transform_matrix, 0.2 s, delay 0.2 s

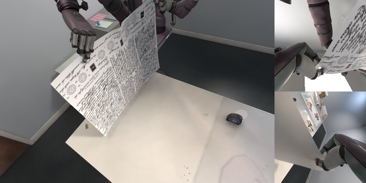R 256 -802 1450, -4 -53 -85, 100 -2 -4, 0, tips 14 36 139, 16 46 143, 7 37 65, -9 36 57, -23 35 52. L 259 -280 1425, 1 -83 56, 100 -2 -4, 0, tips 9 -34 140, 16 -45 143, 7 -38 65, -9 -36 58, -23 -35 52. Camera 664 -994 1754, -40 42 -81, 83 54 -13
right matrix: -0.005 0.999 -0.040 0.256 0.848 -0.017 -0.530 -0.802 -0.530 -0.037 -0.847 1.450; gripper: 0.000; thumb: 0.014 0.036 0.139; index: 0.016 0.046 0.143; middle: 0.007 0.037 0.065; ring: -0.009 0.036 0.057; little: -0.023 0.035 0.052
left matrix: -0.044 0.999 0.007 0.259 -0.557 -0.019 -0.830 -0.280 -0.829 -0.041 0.557 1.425; gripper: 0.000; thumb: 0.009 -0.034 0.140; index: 0.016 -0.045 0.143; middle: 0.007 -0.038 0.065; ring: -0.009 -0.036 0.058; little: -0.023 -0.035 0.052

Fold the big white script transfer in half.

right matrix: -0.004 0.999 -0.039 0.264 0.848 -0.017 -0.530 -0.802 -0.530 -0.036 -0.847 1.447; thumb: 0.016 0.045 0.137; index: 0.018 0.032 0.136; middle: 0.007 0.037 0.066; ring: -0.009 0.035 0.058
left matrix: -0.044 0.999 0.007 0.265 -0.557 -0.019 -0.830 -0.280 -0.829 -0.041 0.557 1.421; thumb: 0.015 -0.044 0.137; index: 0.017 -0.033 0.137; little: -0.023 -0.035 0.053
